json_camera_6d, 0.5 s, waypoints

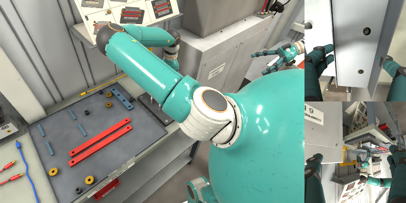R 525 -182 883, -83 36 42, -2 74 -67, 126, tips 0 -75 146, 12 74 147, -12 74 147. L 84 -94 904, 2 69 72, -65 -54 54, 80, tips 0 49 145, 12 -48 147, -12 -49 147. Base. Camera 683, 0 -67 -74
{"right": {"position": [0.525, -0.182, 0.883], "rotation": [0.554, 0.568, 0.609, -0.022, 0.741, -0.671], "gripper": 0.126, "thumb": [0.000, -0.075, 0.146], "index": [0.012, 0.074, 0.147], "middle": [-0.012, 0.074, 0.147]}, "left": {"position": [0.084, -0.094, 0.904], "rotation": [-0.764, 0.476, -0.436, -0.645, -0.541, 0.539], "gripper": 0.080, "thumb": [0.000, 0.049, 0.145], "index": [0.012, -0.048, 0.147], "middle": [-0.012, -0.049, 0.147]}, "base": [0.000, 0.000, 0.000]}

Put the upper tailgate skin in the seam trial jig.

{"right": {"position": [0.525, -0.182, 0.884], "rotation": [0.555, 0.569, 0.608, -0.021, 0.740, -0.673], "gripper": 0.126, "thumb": [0.000, -0.075, 0.146], "index": [0.012, 0.074, 0.147], "middle": [-0.012, 0.074, 0.147]}, "left": {"position": [0.085, -0.094, 0.907], "rotation": [-0.764, 0.471, -0.440, -0.642, -0.494, 0.586], "gripper": 0.065, "thumb": [0.000, 0.035, 0.145], "index": [0.012, -0.034, 0.146], "middle": [-0.012, -0.035, 0.146]}, "base": [0.000, 0.000, 0.000]}
